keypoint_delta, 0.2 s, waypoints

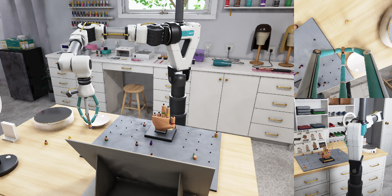R -290 530 933, 0 100 0, -18 0 98, 11, tips 0 -12 199, 11 6 199, -10 6 199. Base. Camera 611, 0 40 92, 100 1 0

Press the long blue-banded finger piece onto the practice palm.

R517489500497501511501501489t500509497i488494495m512493496 B500500500
